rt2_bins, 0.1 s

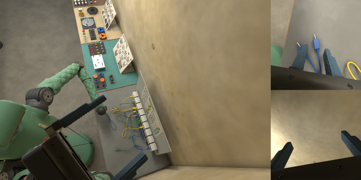R 635 -122 2211, 77 64 0, 59 -72 -36, 110. L 423 393 902, -13 48 -87, 96 26 0, 36. Base. Camera 636 -172 2463, 9 45 -89, 100 -1 10

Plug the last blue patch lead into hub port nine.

0 128 128 128 128 128 128 0 127 131 120 128 128 128 172 128 128 128
